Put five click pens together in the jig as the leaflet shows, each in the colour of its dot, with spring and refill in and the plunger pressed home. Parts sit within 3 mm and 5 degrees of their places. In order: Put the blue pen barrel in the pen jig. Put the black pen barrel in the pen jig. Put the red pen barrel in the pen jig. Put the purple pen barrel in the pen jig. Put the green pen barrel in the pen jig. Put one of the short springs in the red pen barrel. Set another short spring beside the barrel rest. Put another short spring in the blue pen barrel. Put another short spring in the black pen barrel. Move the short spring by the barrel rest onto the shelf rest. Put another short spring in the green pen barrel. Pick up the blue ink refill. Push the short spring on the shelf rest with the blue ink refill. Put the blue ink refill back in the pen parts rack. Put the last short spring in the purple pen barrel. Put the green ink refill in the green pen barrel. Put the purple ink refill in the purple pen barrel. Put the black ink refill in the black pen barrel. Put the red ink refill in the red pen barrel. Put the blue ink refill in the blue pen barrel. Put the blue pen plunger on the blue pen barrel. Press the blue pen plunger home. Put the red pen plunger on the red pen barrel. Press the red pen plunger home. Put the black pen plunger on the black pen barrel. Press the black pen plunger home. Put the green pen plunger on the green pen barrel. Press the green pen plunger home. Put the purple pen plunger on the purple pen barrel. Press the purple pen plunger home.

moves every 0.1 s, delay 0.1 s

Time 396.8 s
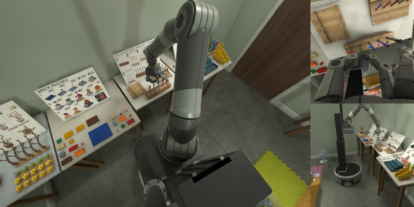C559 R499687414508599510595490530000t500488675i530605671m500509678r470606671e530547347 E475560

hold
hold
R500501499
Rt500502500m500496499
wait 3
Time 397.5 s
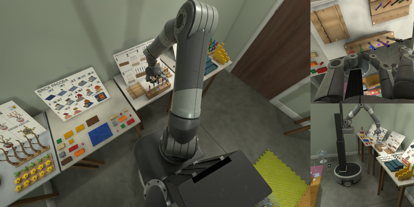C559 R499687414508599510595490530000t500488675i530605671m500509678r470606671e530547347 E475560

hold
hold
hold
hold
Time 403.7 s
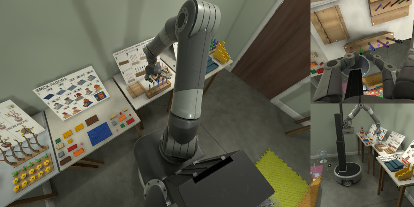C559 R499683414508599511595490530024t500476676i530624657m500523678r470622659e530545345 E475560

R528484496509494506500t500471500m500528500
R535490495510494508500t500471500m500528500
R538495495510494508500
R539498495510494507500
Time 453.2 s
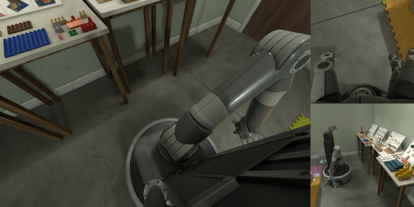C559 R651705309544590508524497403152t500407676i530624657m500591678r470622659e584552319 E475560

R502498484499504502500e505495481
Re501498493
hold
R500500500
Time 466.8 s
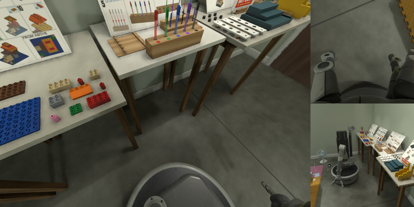C554 R660706232541591499507496400152t500407676i530624657m500591678r470622659e608547244 E557555

R497500515500497500500 B500500484
R497500515501497500500 B500500484
R497499514500497500500 B500500484
R496499513500497500500 B500500485
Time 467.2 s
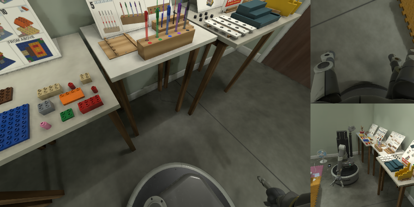C554 R658707238541591502512496401152t500407676i530624657m500591678r470622659e607547247 E557555

R496500514500496500500 B500500486
R497500513500497500500 B500500486
R497500513500497500500 B500500486
R497500511500497500500e496501508 B500500487
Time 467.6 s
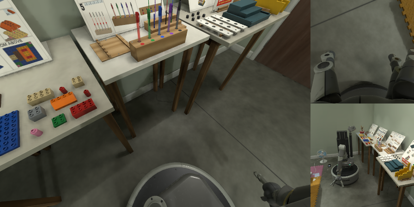C554 R657706244541591503517496402152t500407676i530624657m500591678r470622659e605547250 E557555

R496500511501497500500e496501508 B500500488
R496500511500497500500e496500507 B500500488
R496500510500498500500 B500500488
R497500510500498500500 B500500489
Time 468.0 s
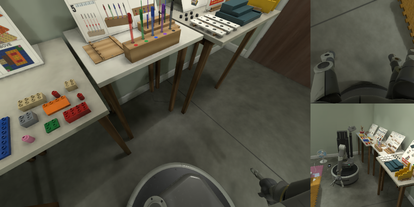C554 R655706249541591505522496402152t500407676i530624657m500591678r470622659e603547253 E557555

R497500509500498500500 B500500490
R497500509500497500500 B500500491
R496500509 B500500491
R497500508500498500500 B500500491
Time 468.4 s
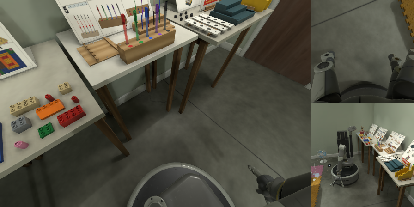C554 R654706253541591507525496403152t500407676i530624657m500591678r470622659e602547255 E557555

R497500507500498500500 B500500492
R497500507500498500500 B500500493
R497500507 B500500494
R498500506500499500500 B500500494
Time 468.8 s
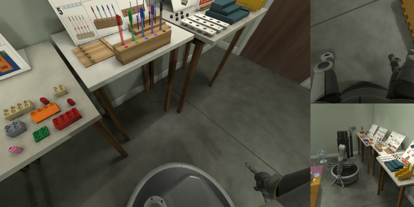C554 R652707257541591508527496404152t500407676i530624657m500591678r470622659e601547257 E557555

R498500505500498500500 B500500494
R498500505 B500500495
R498499505501499500500 B500500496
R498499505 B500500497
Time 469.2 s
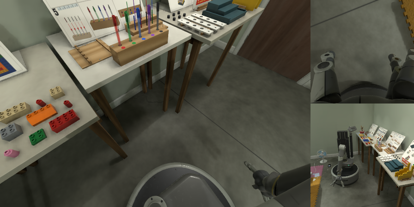C554 R652707259540591508529496404152t500407676i530624657m500591678r470622659e600547258 E557555

R498500503500499500500 B500500497
R498501502
R499500502 B500500498
hold
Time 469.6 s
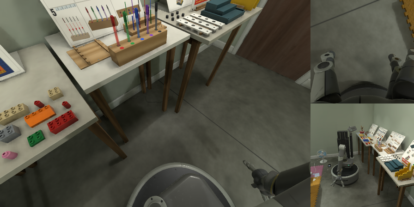C554 R651707260540591509530496405152t500407676i530624657m500591678r470622659e599547258 E557555

R500500501500499500500
R499500502
hold
hold
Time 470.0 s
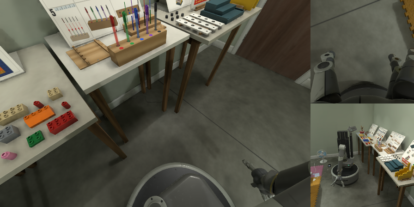C554 R651706261540591510531496405152t500407676i530624657m500591678r470622659e599547258 E557555

R500500500
B496500501
B487500503
B475500506
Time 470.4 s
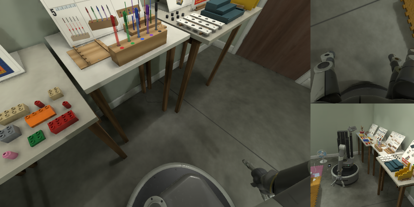C554 R650707261540591509531496405152t500407676i530624657m500591678r470622659e599547259 E557555

B463500509
B452500511
B445499513
B440499515
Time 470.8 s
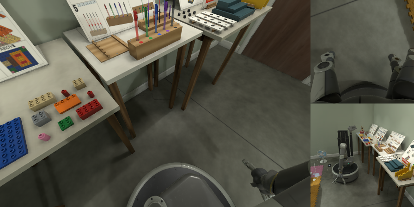C554 R650706261540591509531496405152t500407676i530624657m500591678r470622659e602547260 E557555

B438499514
B438499514
B441499514
B446499512
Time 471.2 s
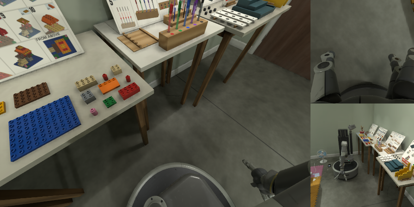C554 R650706261540591509531496405152t500407676i530624657m500591678r470622659e599547258 E557555

B455500510
B466500507
B478500505
B490500503
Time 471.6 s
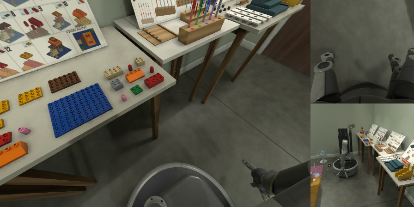C554 R651706261540591510531496405152t500407676i530624657m500591678r470622659e600547259 E557555

hold
hold
hold
B499500500
